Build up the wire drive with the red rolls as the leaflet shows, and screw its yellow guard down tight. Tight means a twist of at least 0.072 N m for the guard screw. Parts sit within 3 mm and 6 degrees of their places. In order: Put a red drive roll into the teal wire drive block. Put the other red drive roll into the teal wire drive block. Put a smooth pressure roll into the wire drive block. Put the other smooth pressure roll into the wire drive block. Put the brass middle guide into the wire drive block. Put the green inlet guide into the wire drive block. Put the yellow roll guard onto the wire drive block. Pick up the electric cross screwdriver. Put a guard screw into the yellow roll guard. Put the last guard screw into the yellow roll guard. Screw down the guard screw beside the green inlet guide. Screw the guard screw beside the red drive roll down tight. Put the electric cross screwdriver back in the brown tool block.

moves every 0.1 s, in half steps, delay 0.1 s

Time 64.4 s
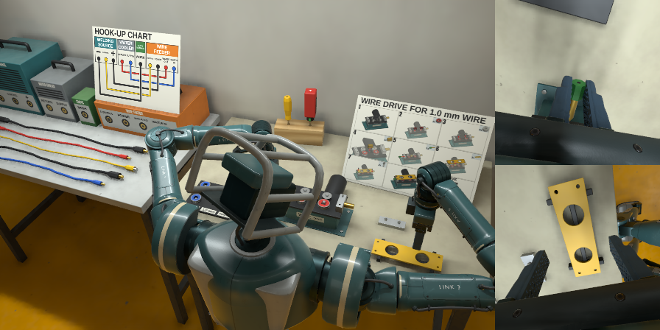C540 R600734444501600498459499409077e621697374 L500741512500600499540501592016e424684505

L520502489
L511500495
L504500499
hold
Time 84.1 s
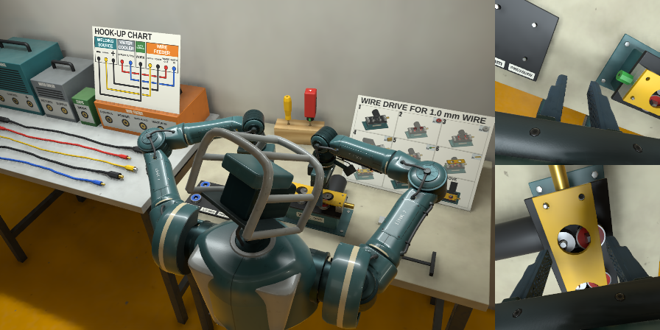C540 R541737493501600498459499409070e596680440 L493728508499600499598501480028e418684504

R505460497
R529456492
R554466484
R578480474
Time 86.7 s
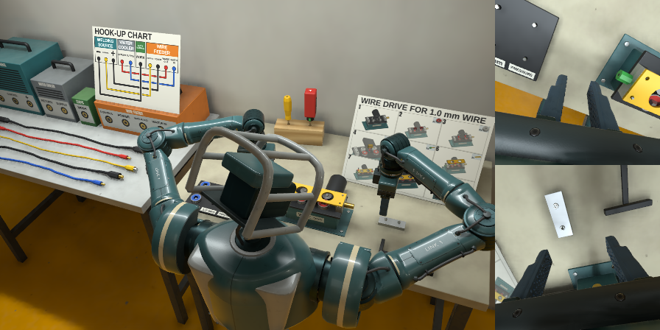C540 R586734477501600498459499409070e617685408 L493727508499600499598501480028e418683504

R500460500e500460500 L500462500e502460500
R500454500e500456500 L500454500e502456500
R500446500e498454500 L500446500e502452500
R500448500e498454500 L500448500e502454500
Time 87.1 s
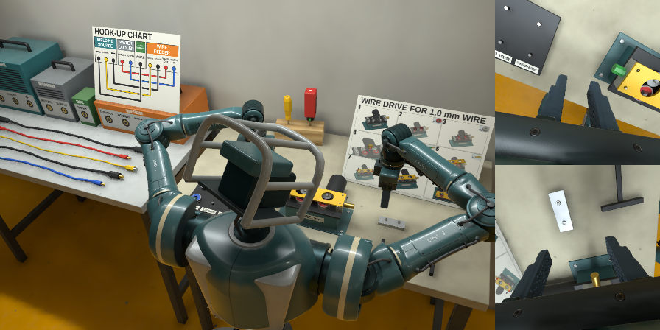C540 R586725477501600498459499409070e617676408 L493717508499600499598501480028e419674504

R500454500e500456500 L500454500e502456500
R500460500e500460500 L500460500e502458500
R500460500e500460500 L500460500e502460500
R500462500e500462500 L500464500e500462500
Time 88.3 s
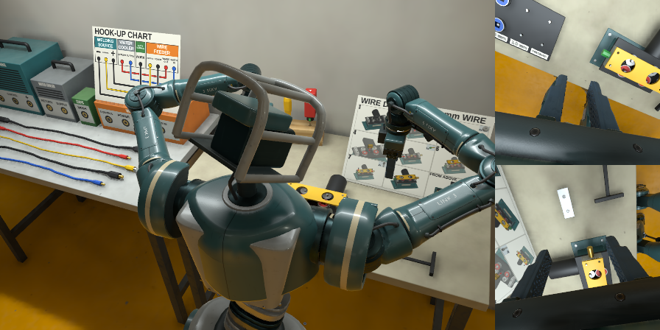C540 R586697477501600498459499409070e617649408 L493690508499600499598501480028e419647504

R500458500e500458500 L500458500e500456500
R500462500e500458500 L500460500e500460500
R500468500e500462500 L500468500e500462502
R500480500e502472500 L498480500e500472502
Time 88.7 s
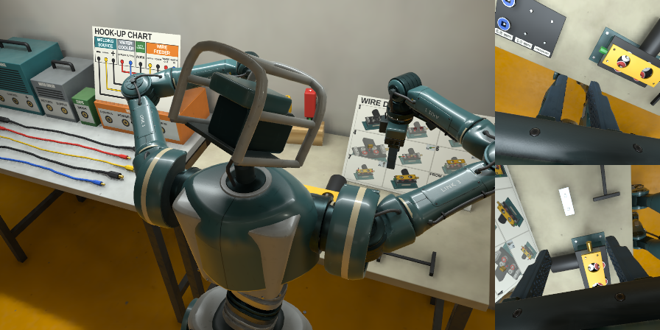C540 R586689477501600498459499409070e617640408 L493682508499600499598501480028e419638504

hold
R500498500 L500498500
hold
hold
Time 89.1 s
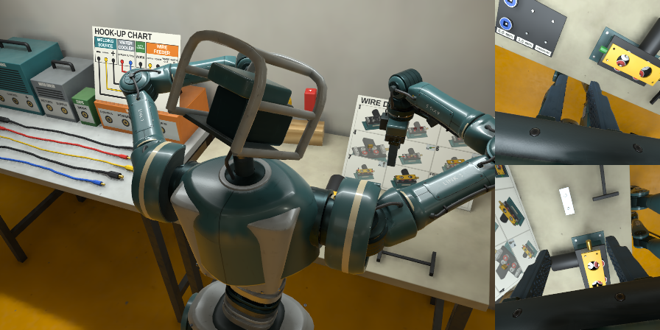C540 R586688477501600498459499409070e617638408 L493681508499600499598501480028e418636504

hold
hold
B500501495
B499503487
B499506476
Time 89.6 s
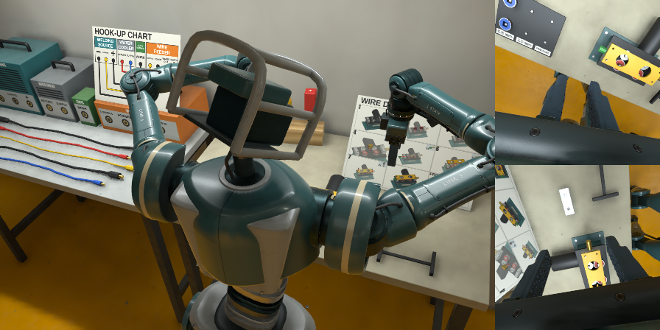C540 R586688475501600498458499409070e617638406 L495681508499600499598501478028e420636505

B498509466
B498512457
B498514448
B498516440
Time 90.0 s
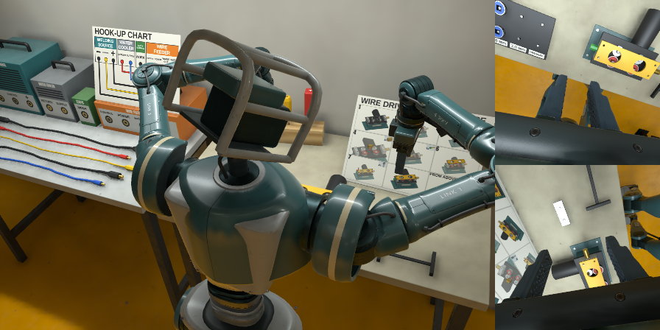C540 R590688464501600498447499415070e612638392 L503681507499600500594501467028e428636514

B498518433
B498519428
B498520424
B498521421
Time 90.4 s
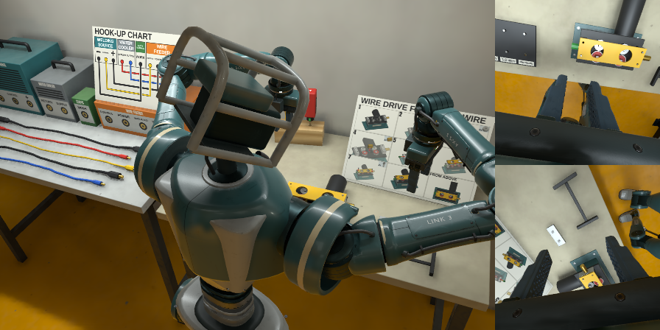C540 R594688444500600498431499428070e601638369 L518681504498600500585501448028e446636526

B498522418
B498522417
B498522416
B497521418
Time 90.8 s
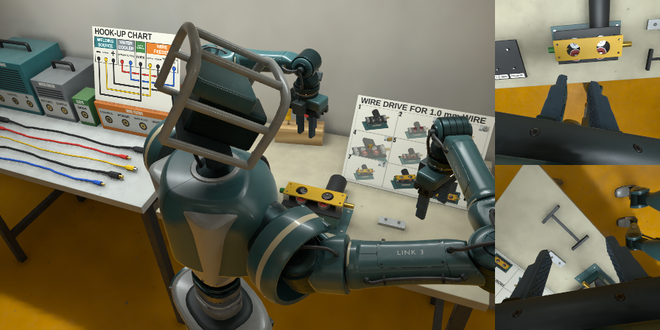C540 R593688420500600498415499447070e582638345 L534681497498600500571501429028e469636535

B497521421
B498520426
B498518431
B498516437
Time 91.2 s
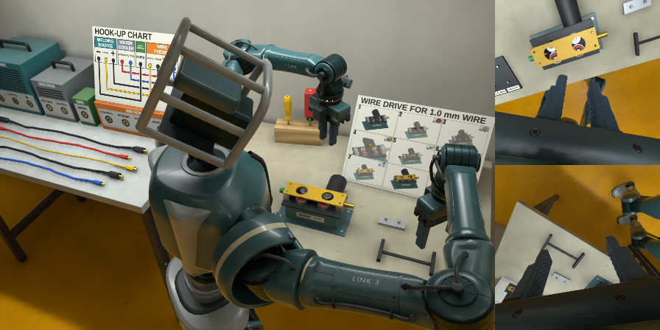C540 R587688399499600498406499467070e560638329 L546681487498600501553501415028e492636539

B498515445
B498513453
B499510462
B499507471
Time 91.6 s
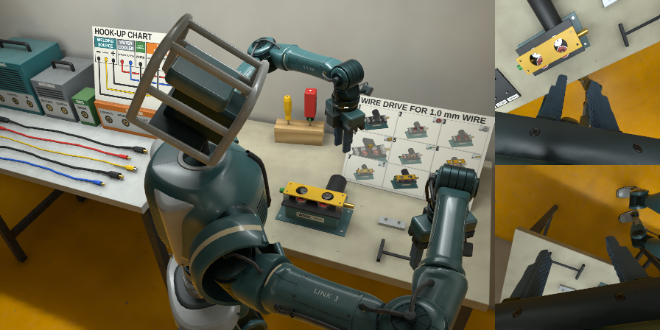C540 R581688386499600498402499481070e544638320 L553681479499600501540501408028e507636538

B499505481
hold
hold
hold
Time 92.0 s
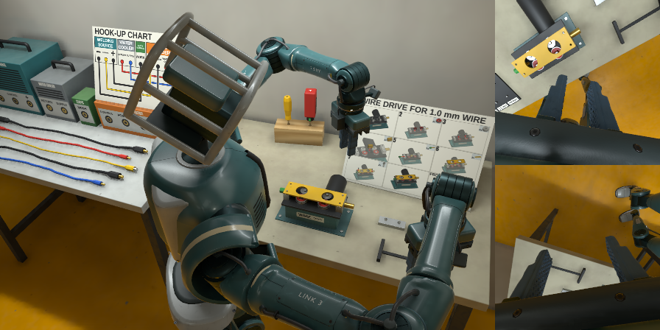C540 R579688383499600498401499484070e540638319 L555681477499600501537501407028e510636538

hold
hold
hold
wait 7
L496504519500494500500
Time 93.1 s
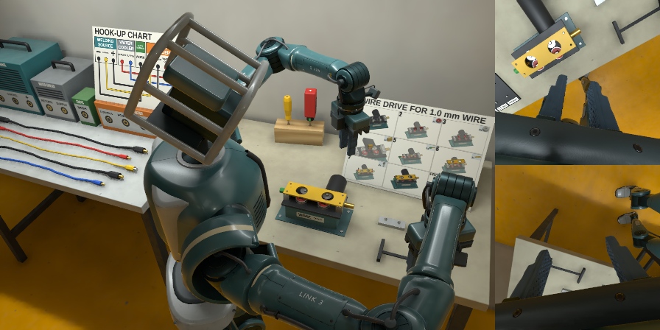C540 R580688383499600498401499484070e540638319 L555681477499600501537501407028e510636538

L493508543500488500505
L488510568500480500500
L486512585500474500506
L484516596500472500500
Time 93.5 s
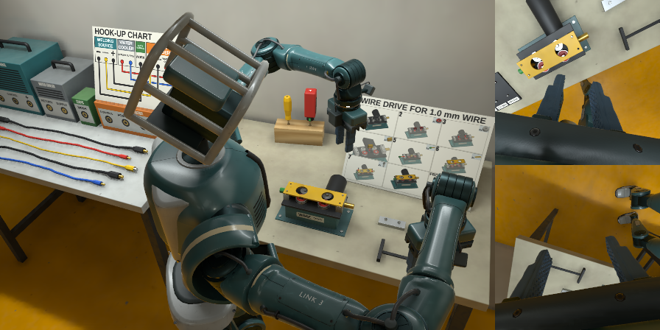C540 R580688383499600498401499484070e540638319 L553682487499600501547501412036e502640545

L483516598500472500503
L483516598500472500500e430516536
L482514596500472502504
L484514596502472500500
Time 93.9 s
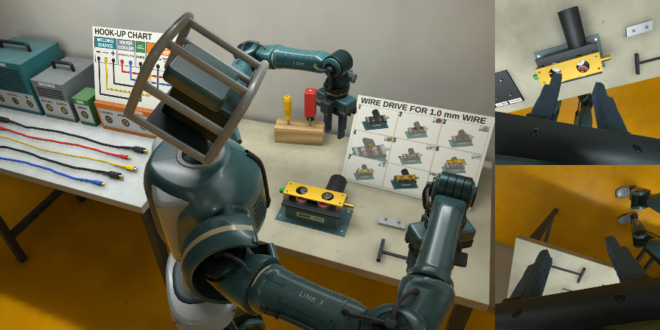C540 R580688383499600498401499484070e540638319 L550686508499600500564501423044e487644553

L484514596502470500504
L485514598502470500500
L485514598500472500504
L484516596500472500500
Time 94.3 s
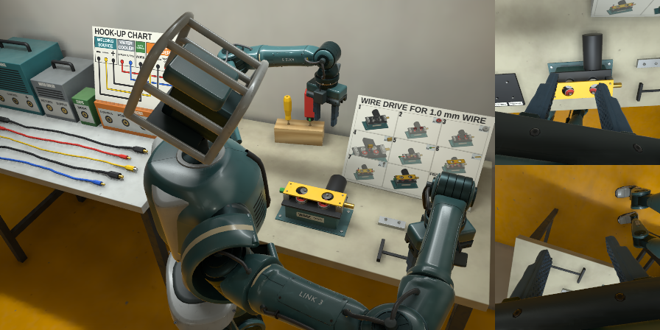C540 R579688383499600498401499484070e540638319 L547689529499600500579501439052e476648556

L482514594500472500503
L482514594502472502500
L482516594502472502504
L484518594502472500500
